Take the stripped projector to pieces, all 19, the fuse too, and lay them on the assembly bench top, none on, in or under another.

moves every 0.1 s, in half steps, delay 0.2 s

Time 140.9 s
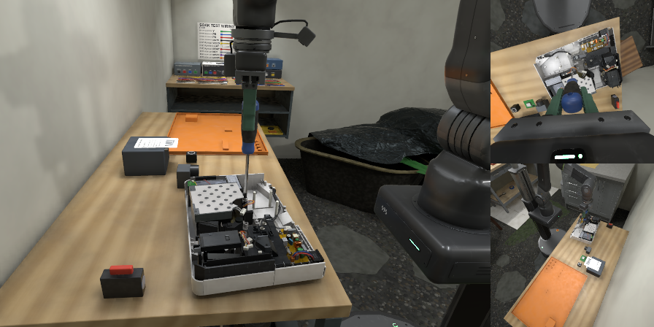C524 R502541381501600500497500400032e583439382

R500504502
R500498502
R500492502
R502488502
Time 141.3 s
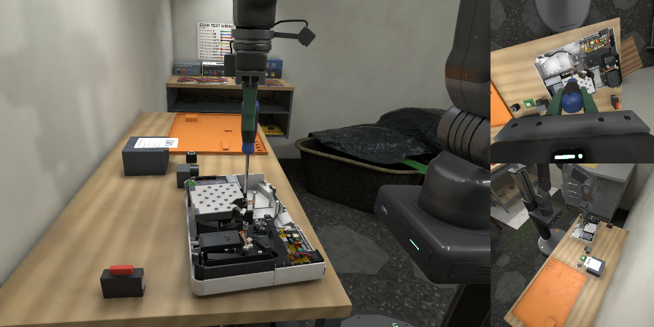C524 R502541381501600500497500400032e583439382

R502486500500508502500
R502490498500546500500
R502496500500586500500
R502500500500604500500
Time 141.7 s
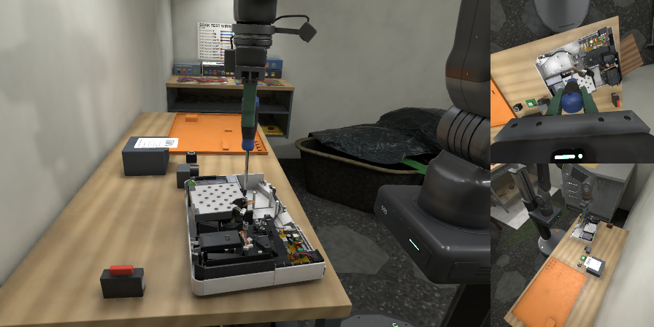C524 R502540381501600501495501400032e584438382

R502500500500608502500
R502498502502608502500
R502498502502606500500
R502500502500606500500
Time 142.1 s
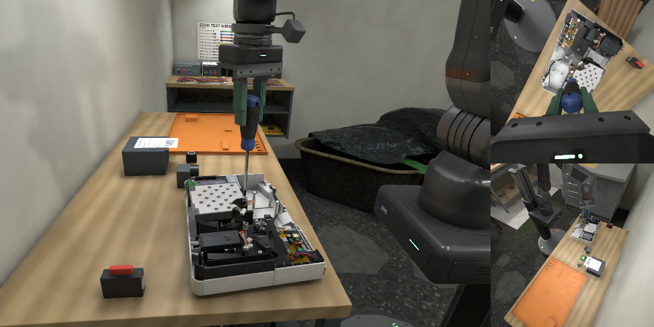C524 R502539381501600500430501429032e584438382

R502500502500608500500
R502498502500608500500
R502498500502608500500
R502498500502608500500
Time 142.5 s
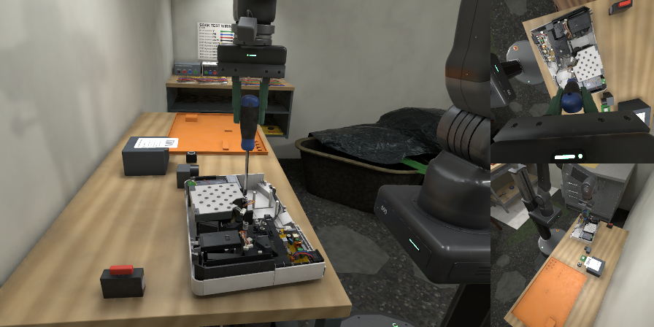C524 R502540382501600500400501502032e584438382

R502498500502608502500
R502498502500608502500
R502498500500606502500
R502498500500608500500
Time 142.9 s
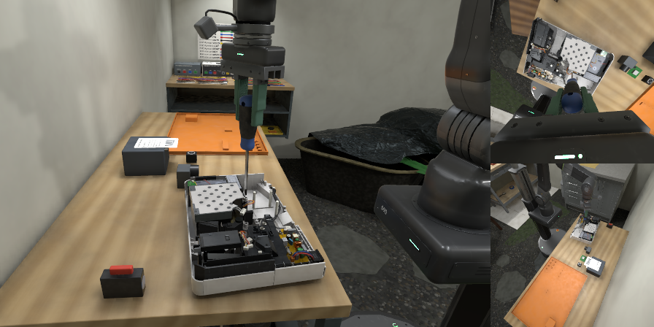C524 R502539381501600501442500581032e584438382

R502498500500608500500
R502498500500608500500
R502498500502608502500
R502498500502608502500
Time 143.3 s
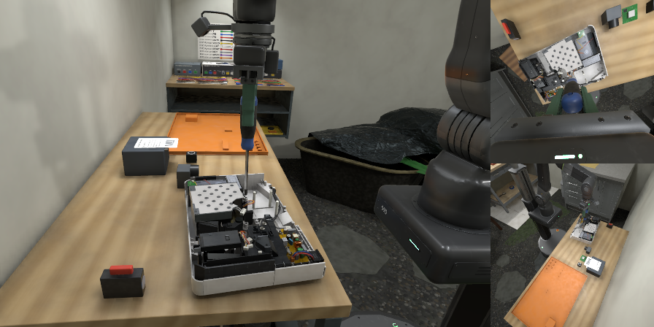C524 R502539381501600500520499598032e584438382

R502498500500606502500
R502498500500606500500
R502498502500608500500
R502498502500608502500
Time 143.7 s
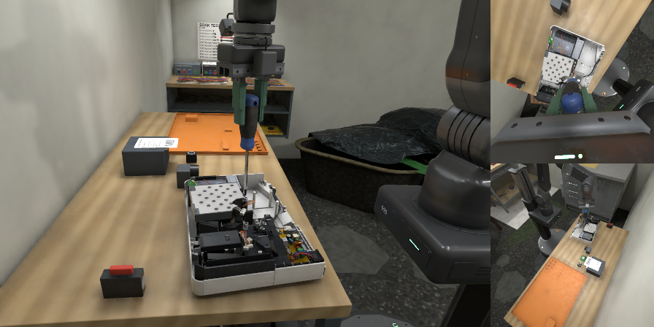C524 R502539381501600501585499553032e584438382

R504498500500600502500
R504498500500562500500
R502498500500522500500
hold
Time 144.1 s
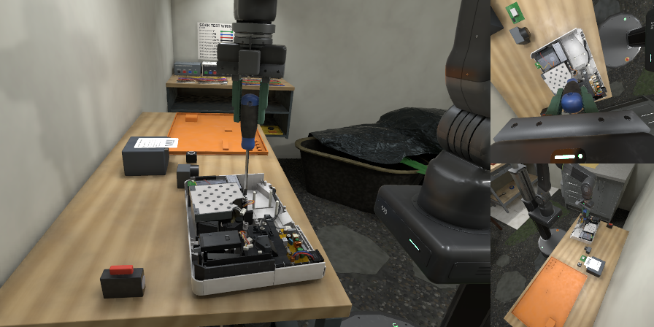C524 R502539382501600500598499481032e584438382

hold
R502504500
R502510500
R502512500
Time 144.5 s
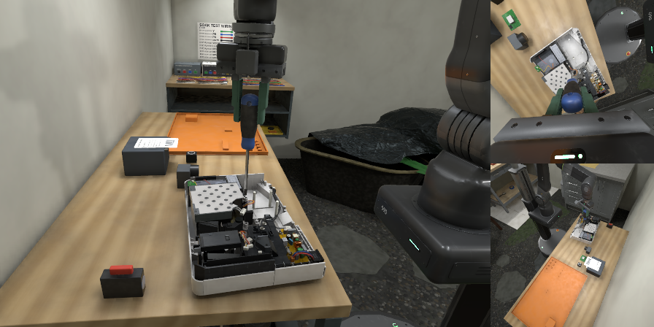C524 R502539382501600500597499476032e584438382

R502508500500494500500
R502504500500456500500
R502504500500414500500
R502504502500396500500
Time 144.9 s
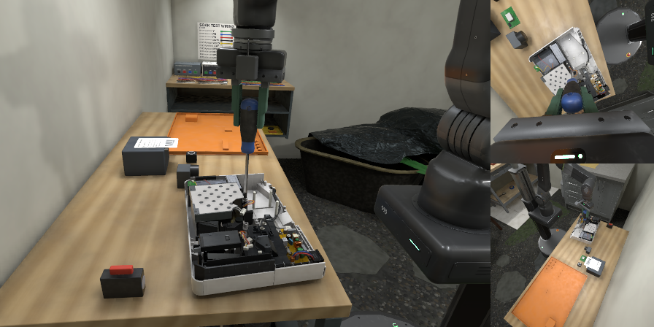C524 R502541381501600500598499483032e583439382

R500504502500392500500
R500504502500392498500
R500504500500392498500
R502504500500392500500
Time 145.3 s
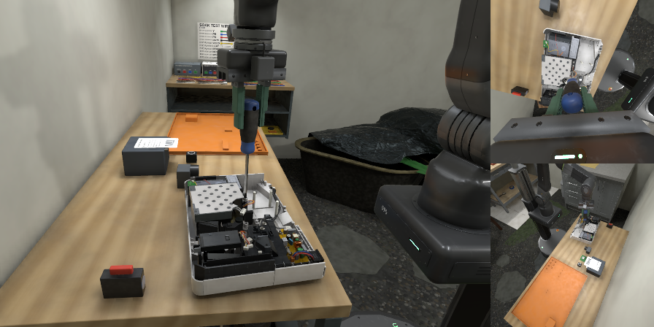C524 R502541381501600500582499557032e583439382

R502504500500390500500
R502504500500390500500
R502504502500392500500
R502502502500392500500
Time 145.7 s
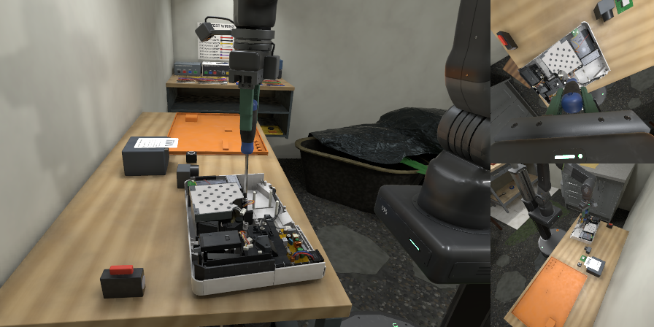C524 R502541381501600500515499599032e583439382

R500502502500392500500
R500502502500392500500
R500504502500392500500
R500504500500392500500
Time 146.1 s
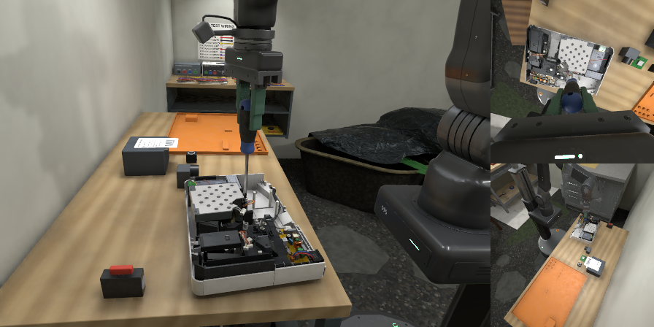C524 R502541381501600500438500578032e583439382

R502504500500392500500
R502504500500390500500
R502502500500390500500
R502504500500392500500
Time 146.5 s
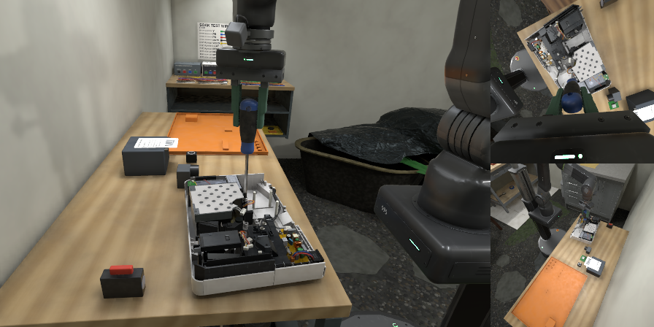C524 R502541381501600500400501509032e583439382

R502504502500392500500
R502504502500392500500
R502502502500392500500
R502502502500392500500
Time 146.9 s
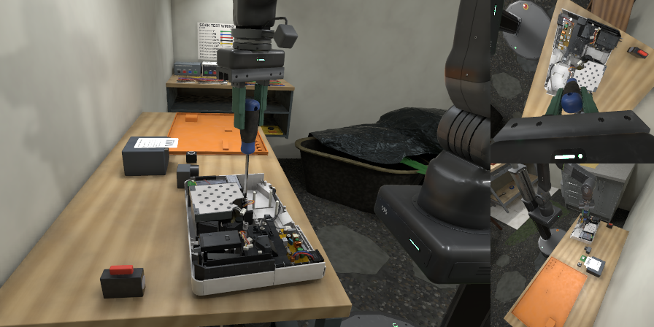C524 R502541381501600500426501433032e583439382

R502502502500398500500
R500502502500436500500
hold
R502502502500496500500
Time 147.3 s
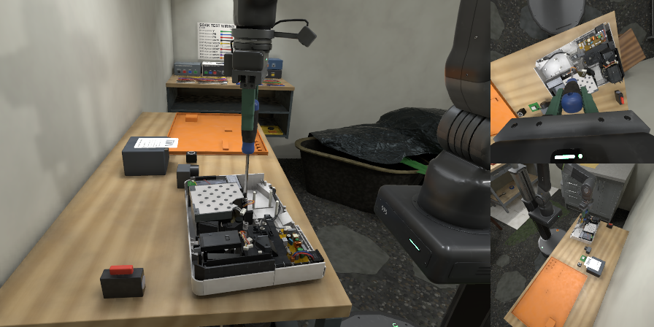C524 R502541381501600500486500401032e583439382

R502502502
hold
hold
R502498502
R502492502
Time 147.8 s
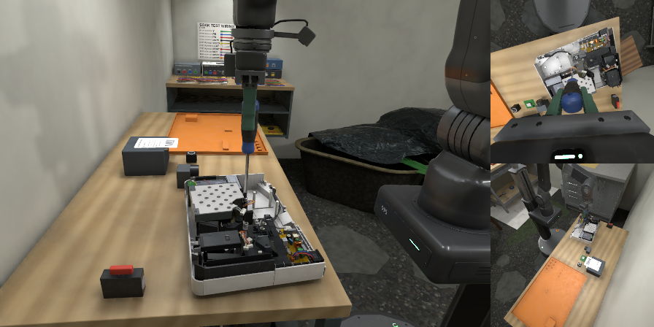C524 R502541382501600500496500400032e583439382

R500488500
R500488500502508502500
R502492500502546502500
R502496500500586500500
R502498500500604500500
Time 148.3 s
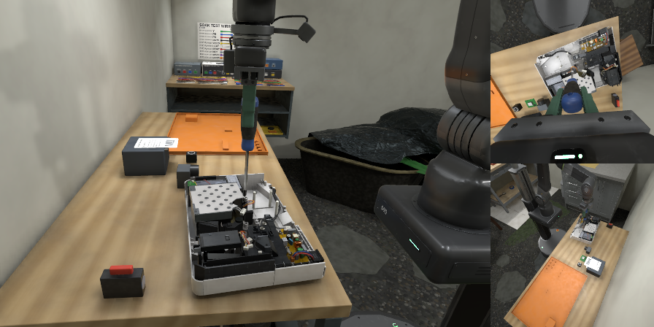C524 R502540382501600501494501400032e584438382

R502498500500606500500
R502498500502606502500
R502498500502608502500
R502500500500608500500
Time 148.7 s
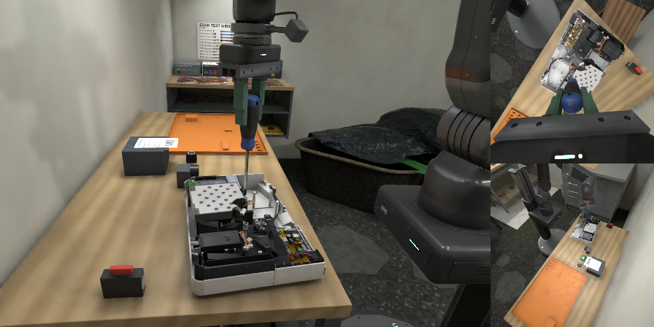C524 R502539381501600500437501423032e584438382

R502500500500608500500
R500498502502608500500
R502498500502608502500
R502498500500608502500
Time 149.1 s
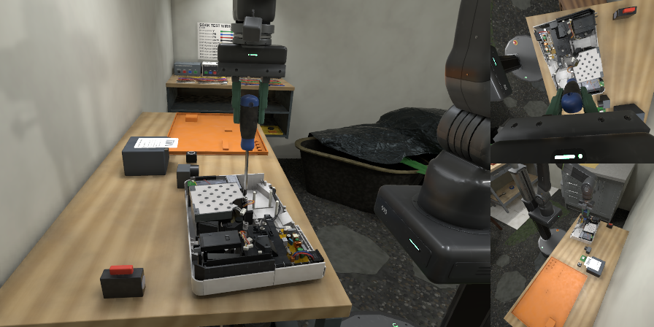C524 R502539381501600501400501504032e584438382

R502498502500606500500
R502498502500606500500
R502500502500608502500
R504498502500608502500
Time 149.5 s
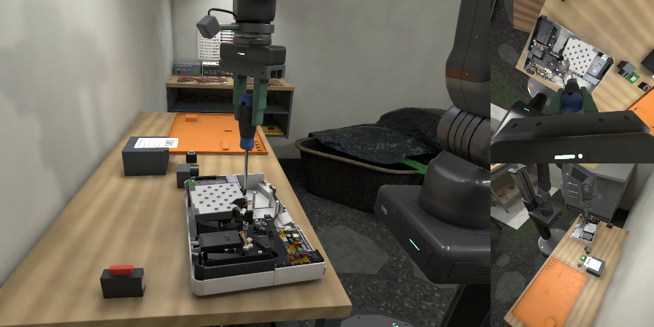C524 R502539381501600501434500575032e584438382

R502498502500608500500
R502498500500608500500
R502498498502608500500
R502498500502608500500
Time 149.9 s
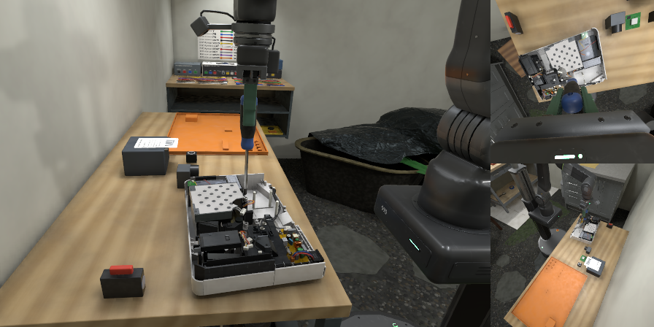C524 R502539382501600500510500599032e584438382

R502498500500608502500
R502498500500608502500
R504498500500606502500
R502498502500606500500
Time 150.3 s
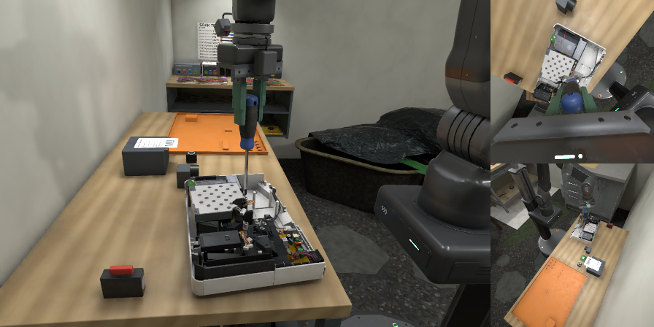C524 R502539382501600501580499560032e584438382

R502498502500600500500
R500500502502562500500
R502498500502522500500
hold
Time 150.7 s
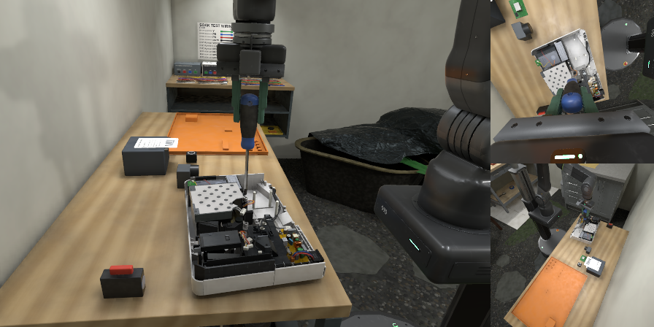C524 R502539382501600500599499485032e584438382

hold
R502500500
R504502498
R504504498
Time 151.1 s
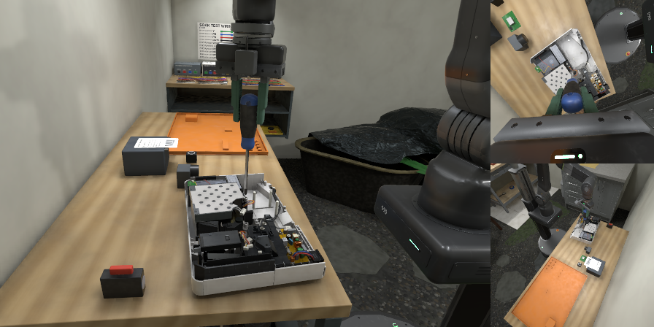C524 R502539382501600501597499476032e584438382

R502506498
R502508500
R504508500500494500500
R504504500498456500500
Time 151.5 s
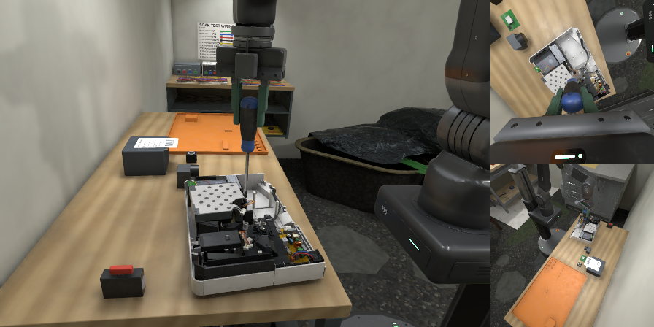C524 R502541381501600501597499476032e583439381

R502504500498414500500
R502502500498396498500
R502502500498392498500
R502504500498390498500
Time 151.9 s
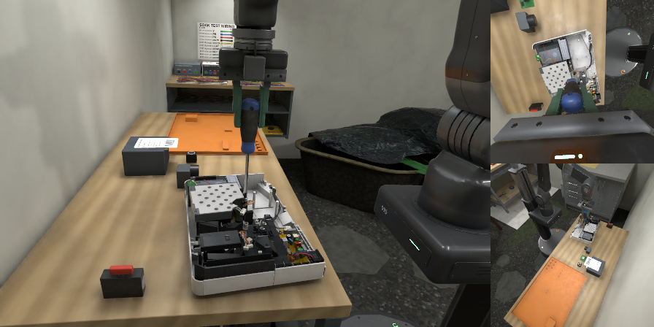C524 R502541381501600501598499518032e583439381

R502504500498392498500
R502504500500392498500
R502502500500392500500
R502502502498392500500
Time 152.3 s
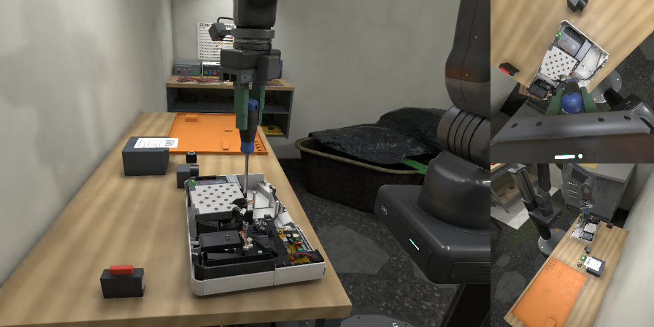C524 R502541381501600501554499584032e583439381

R500502502498390498500
R500504500500390498500
R502504500500392500500
R504504500500392500500
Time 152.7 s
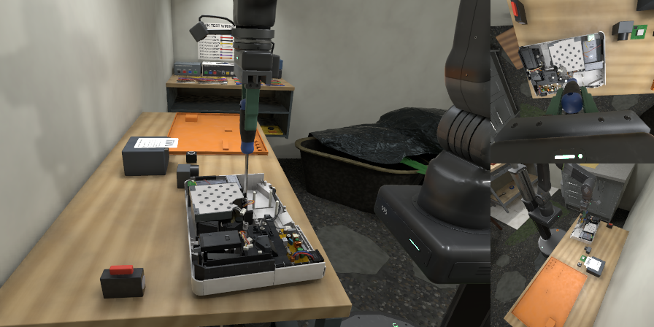C524 R502541381501600500474500597032e583439382

R502504500500392500500
R502504500500392500500
R500504500500392498500
R500504500498390498500
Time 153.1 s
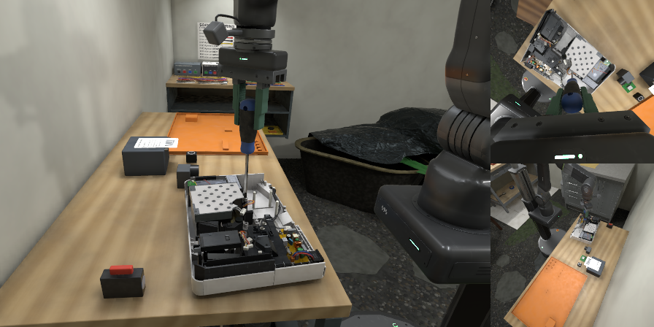C524 R502541381501600501417500556032e583439381

R502504500498390500500
R502504500498392500500
R502504500500392500500
R502504500498392500500
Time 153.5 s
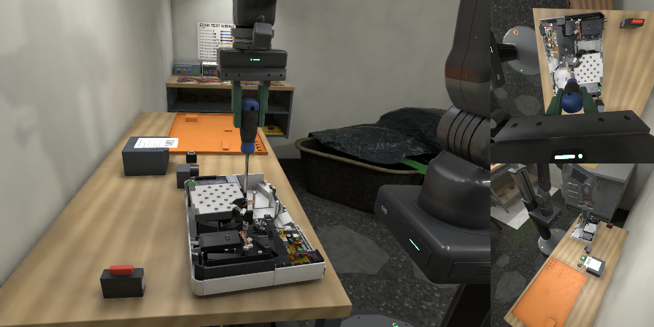C524 R502541381501600501405501468032e583439381

R502504502498392500500
R502504500498392500500
R502504498500398500500
R502504498500436500500
